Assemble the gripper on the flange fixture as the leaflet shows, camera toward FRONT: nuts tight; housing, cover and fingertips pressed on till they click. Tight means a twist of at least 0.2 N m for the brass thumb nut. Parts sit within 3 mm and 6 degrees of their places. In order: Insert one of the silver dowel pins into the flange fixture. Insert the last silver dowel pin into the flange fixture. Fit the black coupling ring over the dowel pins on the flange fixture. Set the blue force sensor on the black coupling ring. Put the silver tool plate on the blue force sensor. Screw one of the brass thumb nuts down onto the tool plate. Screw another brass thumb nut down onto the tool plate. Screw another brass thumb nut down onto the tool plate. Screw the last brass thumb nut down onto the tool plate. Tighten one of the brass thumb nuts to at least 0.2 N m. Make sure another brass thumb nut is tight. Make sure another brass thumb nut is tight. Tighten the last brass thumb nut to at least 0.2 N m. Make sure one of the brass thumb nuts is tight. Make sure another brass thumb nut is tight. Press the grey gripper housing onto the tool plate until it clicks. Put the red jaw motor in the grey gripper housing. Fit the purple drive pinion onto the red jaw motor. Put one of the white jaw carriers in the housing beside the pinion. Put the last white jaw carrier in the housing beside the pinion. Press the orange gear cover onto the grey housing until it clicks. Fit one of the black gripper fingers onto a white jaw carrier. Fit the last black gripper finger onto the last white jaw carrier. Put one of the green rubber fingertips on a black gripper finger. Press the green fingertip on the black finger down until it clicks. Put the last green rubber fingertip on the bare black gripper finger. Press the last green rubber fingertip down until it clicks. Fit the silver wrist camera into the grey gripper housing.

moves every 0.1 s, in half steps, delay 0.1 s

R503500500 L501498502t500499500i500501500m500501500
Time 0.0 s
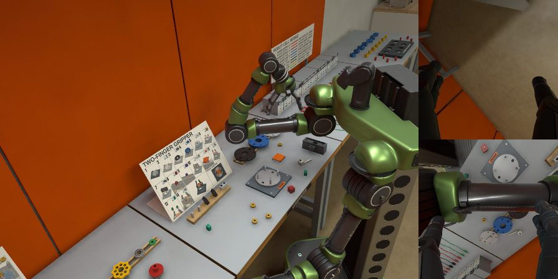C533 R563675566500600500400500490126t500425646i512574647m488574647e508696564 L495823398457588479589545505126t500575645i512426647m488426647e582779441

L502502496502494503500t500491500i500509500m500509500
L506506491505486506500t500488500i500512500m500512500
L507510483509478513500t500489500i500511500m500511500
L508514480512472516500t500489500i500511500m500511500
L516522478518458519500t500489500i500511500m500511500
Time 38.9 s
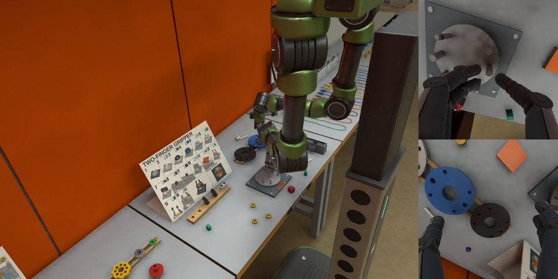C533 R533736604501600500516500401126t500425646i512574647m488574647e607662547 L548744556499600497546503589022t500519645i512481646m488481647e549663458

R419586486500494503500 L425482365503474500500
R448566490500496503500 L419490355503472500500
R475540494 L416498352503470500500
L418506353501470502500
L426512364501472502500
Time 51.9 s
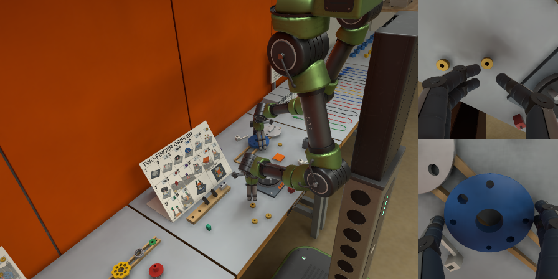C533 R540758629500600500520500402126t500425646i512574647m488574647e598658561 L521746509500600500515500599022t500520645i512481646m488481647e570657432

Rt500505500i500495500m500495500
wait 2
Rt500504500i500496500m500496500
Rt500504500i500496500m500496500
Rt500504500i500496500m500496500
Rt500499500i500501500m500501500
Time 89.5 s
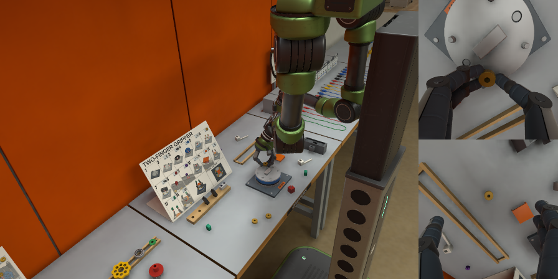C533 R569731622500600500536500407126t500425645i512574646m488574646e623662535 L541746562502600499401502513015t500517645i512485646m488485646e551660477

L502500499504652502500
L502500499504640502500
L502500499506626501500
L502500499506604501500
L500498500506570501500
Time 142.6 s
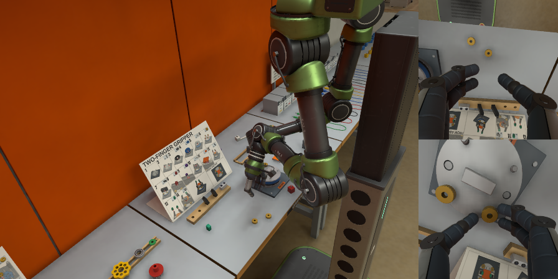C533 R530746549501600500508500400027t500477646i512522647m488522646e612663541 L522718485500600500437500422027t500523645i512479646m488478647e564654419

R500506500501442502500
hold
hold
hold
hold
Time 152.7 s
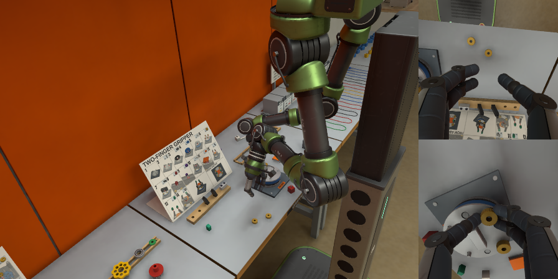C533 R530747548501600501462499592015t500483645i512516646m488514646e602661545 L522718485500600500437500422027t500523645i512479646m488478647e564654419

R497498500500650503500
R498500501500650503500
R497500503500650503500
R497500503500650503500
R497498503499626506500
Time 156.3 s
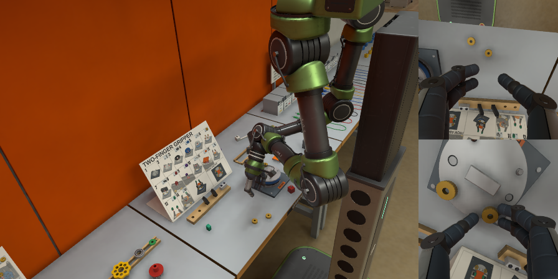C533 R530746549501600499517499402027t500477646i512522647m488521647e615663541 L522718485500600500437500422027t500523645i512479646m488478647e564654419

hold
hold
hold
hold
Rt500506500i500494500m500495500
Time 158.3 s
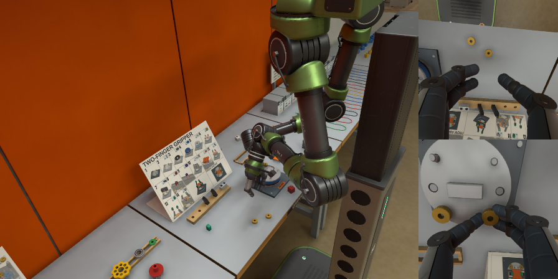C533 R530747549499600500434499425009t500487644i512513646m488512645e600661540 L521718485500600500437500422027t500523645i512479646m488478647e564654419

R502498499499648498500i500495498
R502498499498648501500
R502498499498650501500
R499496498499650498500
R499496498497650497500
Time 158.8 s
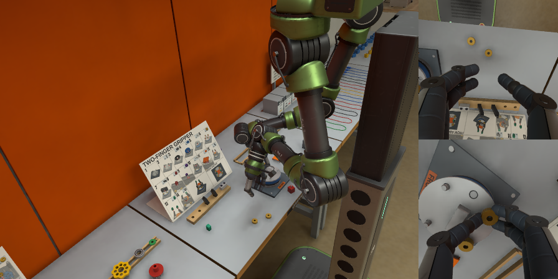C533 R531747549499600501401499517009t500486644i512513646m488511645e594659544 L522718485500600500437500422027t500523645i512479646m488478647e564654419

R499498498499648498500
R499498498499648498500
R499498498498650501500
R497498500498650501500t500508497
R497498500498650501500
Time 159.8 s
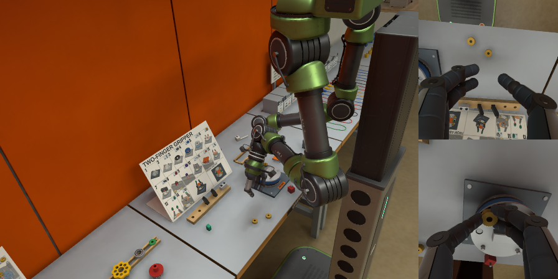C533 R530747548502600501558498581009t500486644i512512645m488513645e618663541 L521718485500600500437500422027t500523645i512479646m488478647e564654419

R500498503499582506500
Ri500498500
R501498502500514503500m500495498
R501498502i500497499
hold
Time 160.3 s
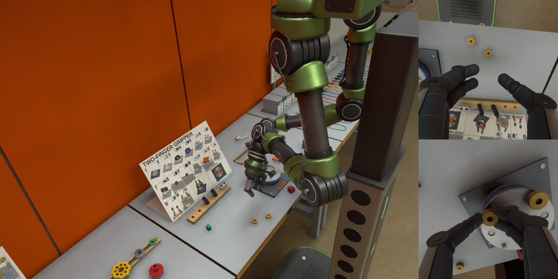C533 R530747548500600500583500556012t500485645i512514646m488515646e624663540 L522718485500600500437500422027t500523645i512479646m488478647e564654419

hold
R501494502501496502500t500507498i500497499m500495499
R501490502501486502500t500503499i500498499m500498499
R503486503500446500500t500500499i500499500m500500499
R504484502500400500500t500499499i500501499m500501499
R503484500500364500500t500499499i500502499m500502499
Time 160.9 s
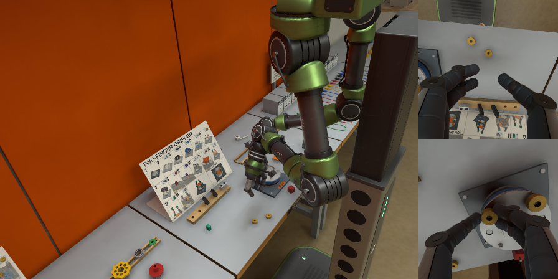C533 R530746548500600501569499573018t500481646i512515647m488517646e621663541 L522717485500600500437500422027t500523645i512479646m488478647e564654419

R503490497500346500500t500498499i500504500m500504500
R502496499499340498500t500497500i500506501
R502498499499338498500m500503501
R504498499497338497500i500503500
R504498499499340498500
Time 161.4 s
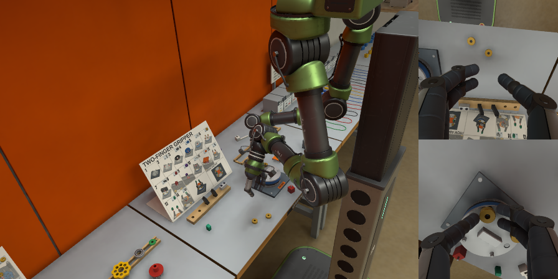C533 R530745549499600501469498595025t500478645i512521647m488521646e605662545 L521718485500600500437500422027t500523645i512479646m488478647e564654419

R507496499503340503500t500499500
R507496499506340508500
R507498499508340509500
R506498501508340504500
R503498500507340492500
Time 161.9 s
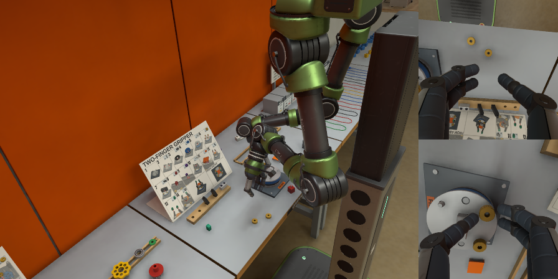C533 R530745549492600501402492516027t500477645i512521647m488521647e599661543 L521718485500600500437500422027t500523645i512479646m488478647e564654419

R501498502506340485500
R498498501506340485500
R500500503504340489500
R501502502503340495500
R501504502503340497500
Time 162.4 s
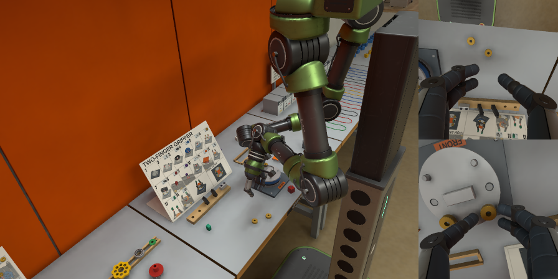C533 R530745549500600499441499419027t500477645i512521647m488521647e601661540 L521718485500600500437500422027t500523645i512479646m488478647e564654419

R503510500503340500500
R502514499501348502500
R502512499501388502500
R500506500
hold
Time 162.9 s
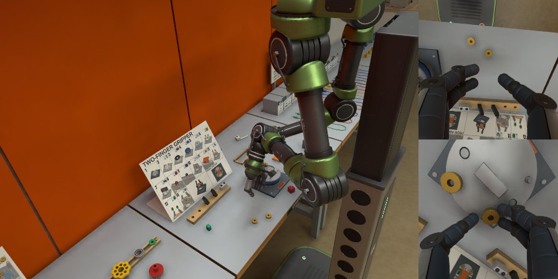C533 R530747549501600500527500404027t500477645i512521647m488521647e615663541 L522717485500600500437500422027t500523645i512479646m488478647e564654419

hold
hold
hold
Rt500505500m500495500
hold
Rm500495500
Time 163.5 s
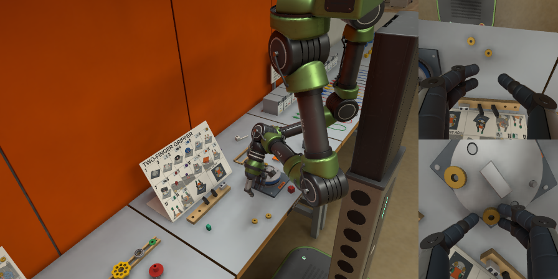C533 R530747549500600500530500405024t500479645i512522647m488519647e616663541 L522718485500600500437500422027t500523645i512479646m488478647e564654419

Rt500505500m500500499
Rt500504500m500500499
Rt500505500
Rt500501500i500499500m500498500
Rt500503498i500496499m500495499
Rt500505498i500495499m500493499
Ri500494498m500493498
R503500500500522500500t500506498i500495499
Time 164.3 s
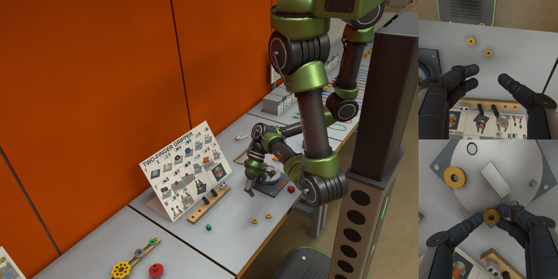C533 R530747549500600500530500404017t500485645i512520646m488517647e616663541 L522718485500600500437500422027t500523645i512479646m488478647e564654419

R503500500500566500500
R503500500500608500500
R504498499500634500500
R504498499500642500500t500507498
R504498499502646499500t500508497i500495499m500494499
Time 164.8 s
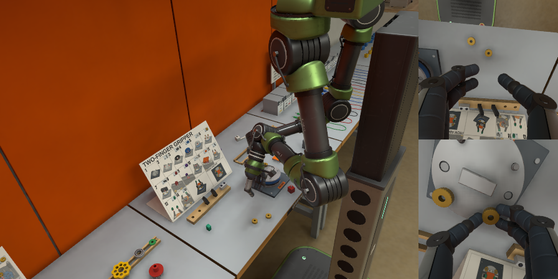C533 R530747549499600499465499406016t500485645i512519646m488516646e605662540 L522718485500600500437500422027t500523645i512479646m488478647e564654419

R503498500502646499500
R503498497500646497500t500508497i500495499m500495499
R503498497499646498500
R503498497498648501500
R500498497498648501500m500496498
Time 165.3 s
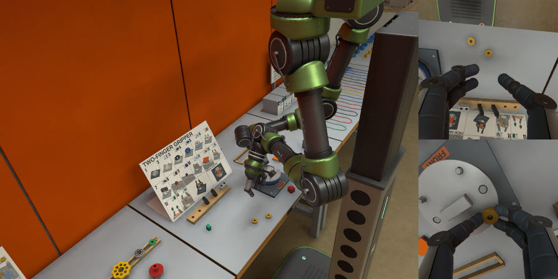C533 R531747549499600500402499479012t500486645i512517646m488513646e594660542 L522718485500600500437500422027t500523645i512479646m488478647e564654419

R500498497499648498500
R499498498499648498500t500508497i500495498
R497498497499648498500
R496498498497648500500i500497499m500498500
R496498498498648501500
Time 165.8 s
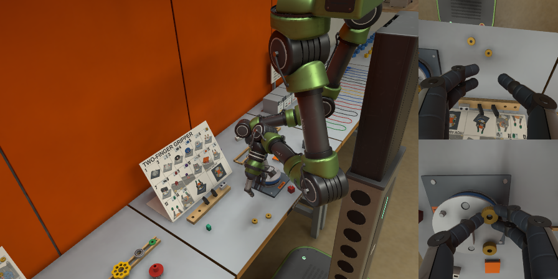C533 R531747548500600501430499571009t500487645i512515645m488511644e598660545 L522718485500600500437500422027t500523645i512479646m488478647e564654419

R494498499498648501500i500497499
R494498499500648503500
R494498499500648503500
R494498502500648503500
R495498504500650503500m500498499
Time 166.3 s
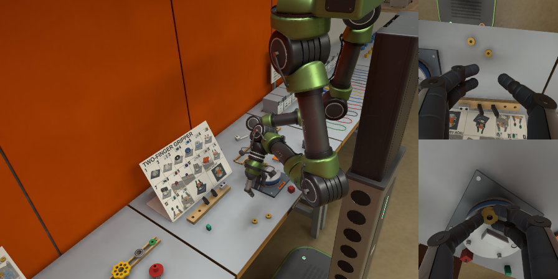C533 R531747548502600501522499598009t500487645i512515645m488511645e612663543 L522718485500600500437500422027t500523645i512479646m488478647e564654419

R497498505501650504500
R497498505501626504500
R497496505502582506500
hold
R498498504501514504500
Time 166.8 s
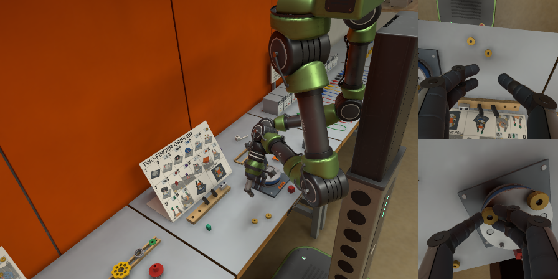C533 R530747548501600500582499557010t500486645i512515645m488512645e623663540 L522718485500600500437500422027t500523645i512479646m488478647e564654419

hold
R501498504
R501500502500500500500
hold
R501500502
hold
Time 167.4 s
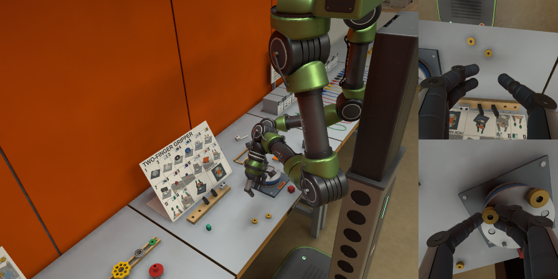C533 R530747547501600499583500556015t500485645i512518646m488515646e624663540 L522718485500600500437500422027t500523645i512479646m488478647e564654419

R501500502500500500500
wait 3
L501500502500498500500t500501500i500499500m500499500
R501500504501500502500t500505498i500497499m500497499 L498506507503490500500t500505500i500494500m500495500
R501496504503502503500t500499500i500501500m500501500 L494514515507480502500
R502482506t500498500i500502500m500502500 L488524523511468504500
R503466507t500498500i500503500m500503500 L483532529515458506500i500498500
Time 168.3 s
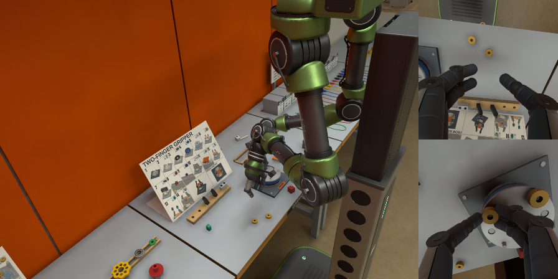C533 R530747548501600500583500556017t500483646i512519646m488515646e624663540 L521719486500600502442502418036t500527645i512474647m488474647e564655421

R514456520500506500500t500497500i500504500m500504500 L479544535518438503500
R533456538500514500500t500496500i500503500 L476556534522416502500
R561462569500526500500t500496500i500500501m500503500 L475564530523396500500
R587468595500536500500i500499500m500502500 L478568520520384496500
R604474616500544500500i500499500m500502500 L483568511516378495500
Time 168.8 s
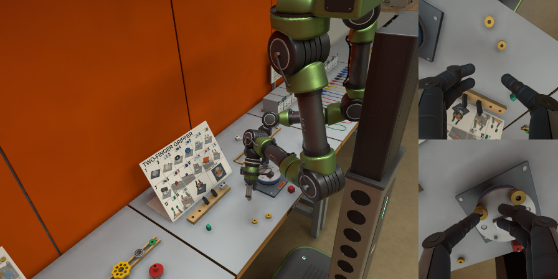C533 R535739555500600500588500548026t500478646i512522647m488520646e632662537 L516729493493599514489513401037t500528645i512473647m488473647e565658430

R612480626502548499500t500499500 L490566500511376491500
R617486629502550499500 L498564488506376488500
R618490631502550499500 L505562478502378483500
R620492632502550499500 L516560469496380480500
R615494630503550497500 L522556467492386478500
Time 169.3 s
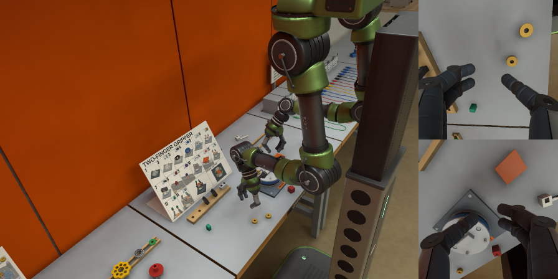C533 R557736580499600499599501517027t500477646i512521646m488521646e635660524 L515742492489599512567516428037t500528645i512473647m488473647e566660439

R608496621503546497500 L526550469491402479500
R595498606503540497500 L527544473489420480500
R575498583502530499500 L524538478490442485500
R556498560502522499500 L520530484494460489500
R532498536 L512520490497478493500
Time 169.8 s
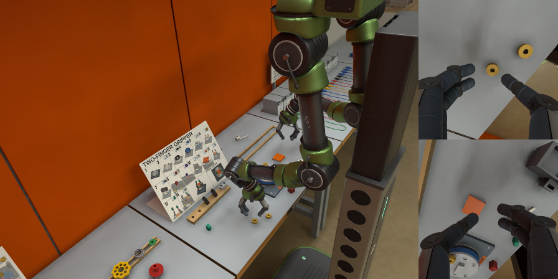C533 R576735602499600499599501489027t500477646i512521646m488522646e626661522 L520752486498600501598502479037t500528645i512473647m488473647e567660443

hold
R507500505
R503500500
hold
hold
L500516500
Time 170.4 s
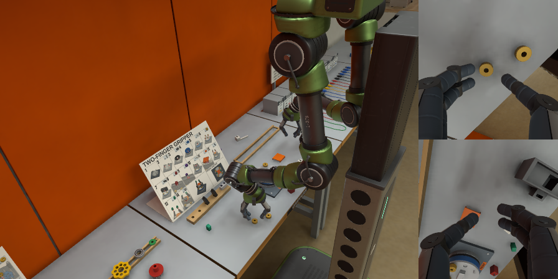C533 R579735605500600500599500485027t500477646i512521646m488522646e625661523 L521754485501600500599499485037t500528645i512473647m488473647e566661443

L500530500
L502542499501500502500
L502542499
L502530499
hold
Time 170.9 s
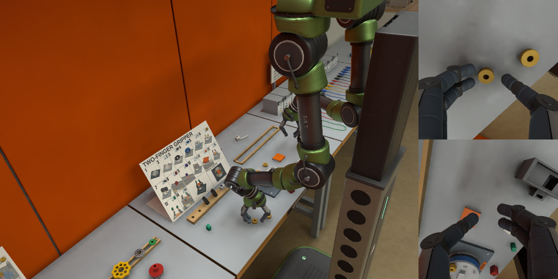C533 R579735605500600500599500485027t500477646i512521646m488522646e625661523 L521761486500600500599500485037t500528645i512473647m488473647e564661445

hold
Lm500499500
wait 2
Lt500496500i500505500m500504500
hold
Lt500496500
Lt500496500i500505500m500504500
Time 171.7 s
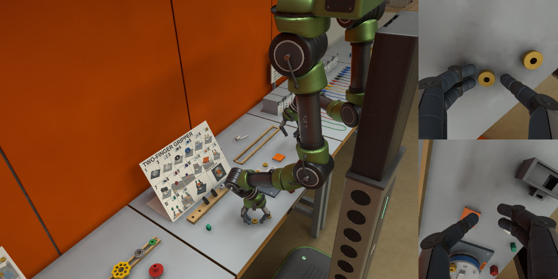C533 R579735605500600500599500485027t500477646i512521646m488522646e625661523 L521761486500600501599500485032t500525645i512476646m488476646e564661445

Lt500496500i500505500m500504500
Lt500496500m500504500
Lt500496500i500505500m500504500
Lt500496500i500504500m500504500
Lt500496500i500504500m500504500
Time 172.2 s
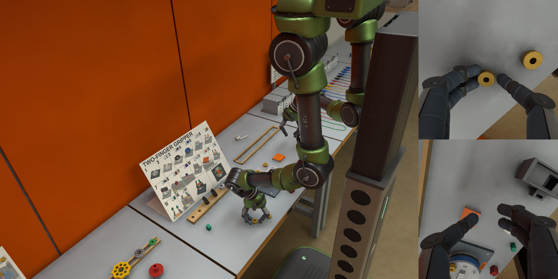C533 R579735605500600500599500485027t500477646i512521646m488522646e625661523 L521761486500600501599500485021t500520645i512482646m488481646e564661445

Lt500496500i500505500m500504500
Lt500501500i500502500m500499500
Lt500498499i500502499m500502499
Lt500495498i500503499m500503499
L502496499
L503490500500498500500i500503499
L507476512500488500500m500504499
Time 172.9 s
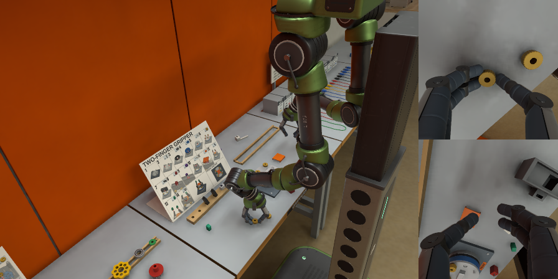C533 R579735605500600500599500485027t500477646i512521646m488522646e625661523 L521761486500600501599500485017t500518645i512484647m488483646e564661445

L515462529500474500500
L525450557498450501500
L538442582498426501500
L549440609500402500500
L559440627502386499500
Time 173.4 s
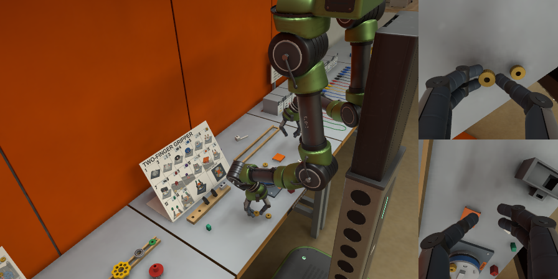C533 R579735605500600500599500485027t500477646i512521646m488522646e625661523 L525753495499600499599501514017t500518645i512484646m488483646e566660440

L564444636504376499500
L566448637504374499500
L563456632504378499500
L561464623506388498500
L554474611507402499500
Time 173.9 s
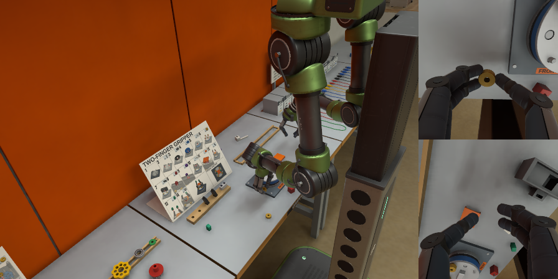C533 R579735605500600500599500485027t500477646i512521646m488522646e625661523 L536743521498600497557504582017t500518645i512484646m488483646e558660433

L547484596507418499500
L535496575507438499500
L526506551507458499500
L515508529504476499500
hold
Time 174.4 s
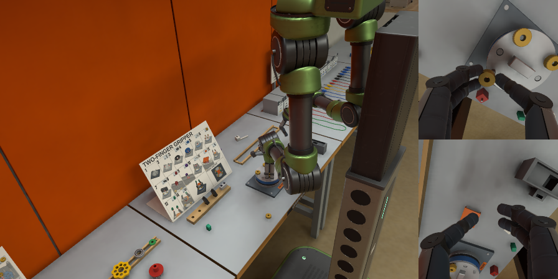C533 R579735605500600500599500485027t500477646i512521646m488522646e625661523 L544742537500600499513501599017t500518645i512484646m488483646e552661438

hold
hold
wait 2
L499502498498500501500
L499502498496500501500
L499506498
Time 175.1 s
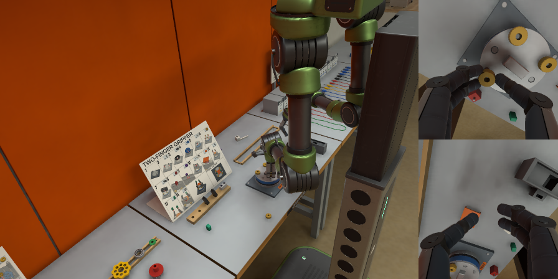C533 R579735605500600500599500485027t500477646i512521646m488522646e625661523 L544742538500600500510500600017t500518645i512484646m488483646e551661439

L502508499
L502512499
L502514499
L500514500
L500512500
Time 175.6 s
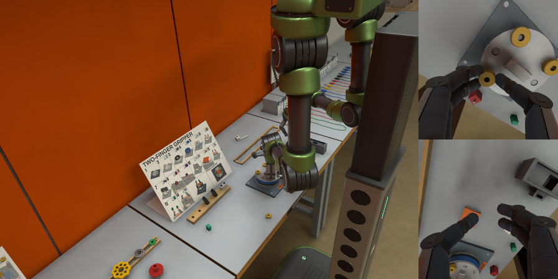C533 R579735605500600500599500485027t500477646i512521646m488522646e625661523 L544744538499600498510502600017t500518645i512484646m488483646e551662440

L499508498
L500504497
hold
hold
L500500497500530500500t500495498i500505498m500505498
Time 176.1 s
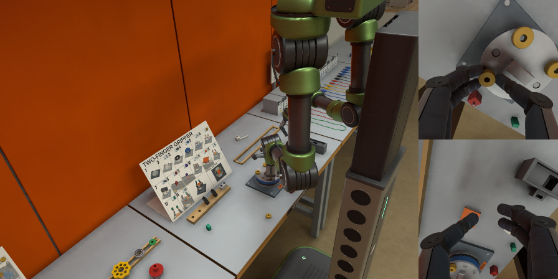C533 R579735605500600500599500485027t500477646i512521646m488522646e625661523 L544746538499600498510502600017t500518645i512484646m488483646e551662440

L500500497502562499500t500493498i500506498m500506498
L502500499503590497500
L503500497503614497500
L503500497503632497500
L503500497503646497500
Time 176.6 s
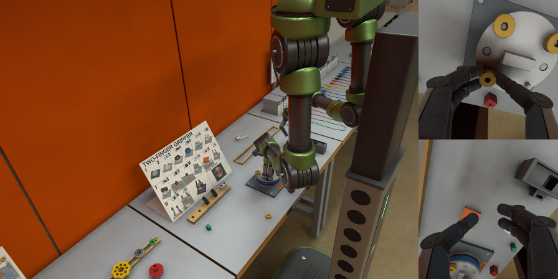C533 R579735605500600500599500485027t500477646i512521646m488522646e625661523 L544746538499600499562502578016t500518645i512486646m488485646e552662445

L503500497502652496500
L503500497500654497500
L503500497497654497500
L502500496499652498500
L502500496497652500500
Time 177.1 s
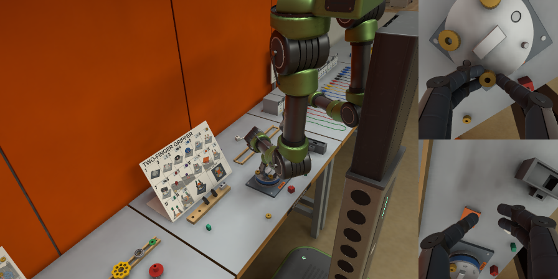C533 R579735605500600500599500485027t500477646i512521646m488522646e625661523 L544746538499600501599501486016t500518645i512486646m488484646e548663460

L501500494497652500500
L499500496497654500500
L499500496503654503500
L498500494508654507500
L499500496504652505500
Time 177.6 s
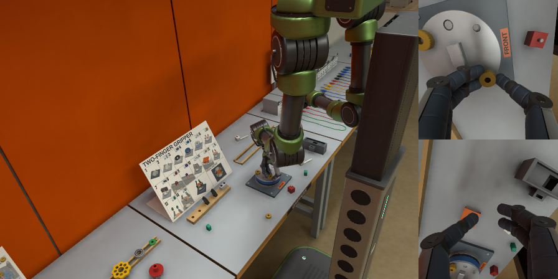C533 R579735605500600500599500485027t500477646i512521646m488522646e625661523 L544746537500600504538504407016t500518645i512486646m488485646e548662470

L497500497495652504500
L497500500491652505500
L497500500491654505500
L497500500494652505500
L497500500495652504500
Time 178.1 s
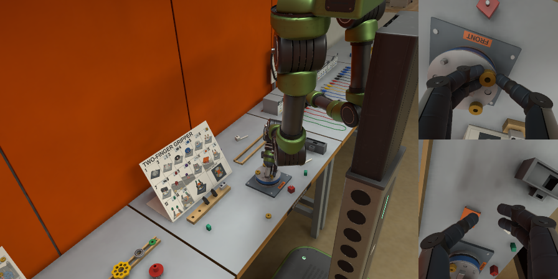C533 R579735605500600500599500485027t500477646i512521646m488522646e625661523 L544746537501600501439502421016t500518645i512485646m488484646e550662469

L497500500498652504500
L498500501500654503500
L498500501501654502500
L498500501503654500500
L500500500503652500500
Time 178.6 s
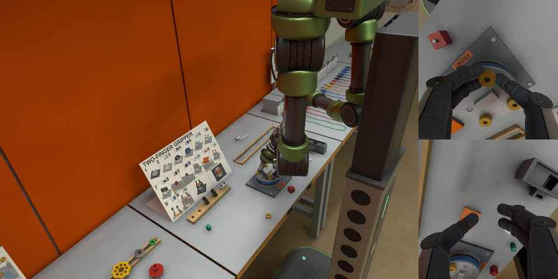C533 R579735605500600500599500485027t500477646i512521646m488522646e625661523 L544746538501600499401501513016t500517645i512485646m488484646e550663455

L501500502503644500500
L501498502504606502500
hold
hold
L500500500
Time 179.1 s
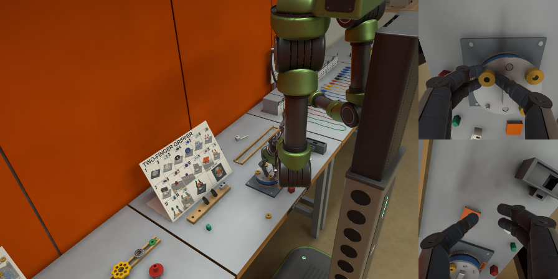C533 R579735605500600500599500485027t500477646i512521646m488522646e625661523 L544746538500600500430500572016t500517645i512485646m488484646e548662444

hold
hold
L500494500500496500500t500497499i500503499m500503499
L500490500500486500500t500501500i500501500m500501500
L502486499500450500500t500502500i500499500m500499500
L500484497500408500500t500503500i500497500m500498500
